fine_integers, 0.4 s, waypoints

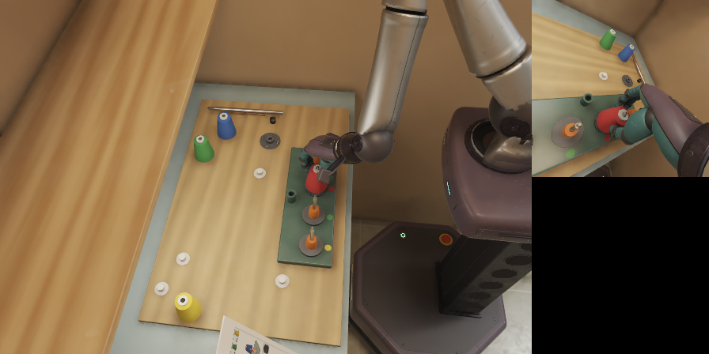R 415 -7 894, 0 0 -100, 77 -64 0, 34, tips 16 23 124, 24 72 125, 6 72 125, -10 42 56, -22 42 51. Base. Camera 420 578 1758, 11 -54 -83, -99 -13 -5
41491,-667,89363,28464,13268,37,3378,1562,2323,12418,2407,7246,12510,649,7155,12496,-1048,4249,5572,-2191,4159,5076,0,0,0

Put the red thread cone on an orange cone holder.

41501,-650,89315,28459,13272,43,1890,1612,3173,12268,2357,6846,12460,649,6755,12396,-1025,4241,5569,-2147,4155,5072,13,-14,-4
